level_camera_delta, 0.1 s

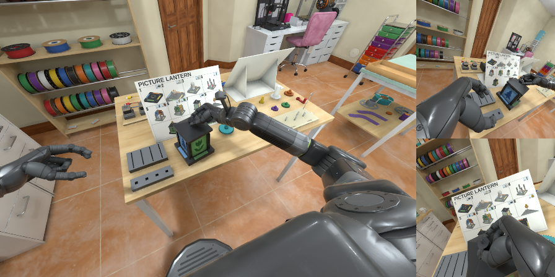R -63 415 470, -83 56 -7, -8 0 100, 13, tips 15 27 124, 15 64 125, 7 45 63, -10 43 56, -22 41 51. L -338 355 225, 78 57 25, 30 0 -95, 50, tips 15 -15 124, 24 -79 126, 6 -80 125, -10 -40 67, -22 -39 60. Base. Head -23 48. Camera 1467, 0 75 67, 100 0 0

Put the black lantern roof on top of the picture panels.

R498500500499504499488t505533487i506467485m500500500r500500500l500500500 L500500500500500500501t500500500m500500499r500500500l500500500 B500500500
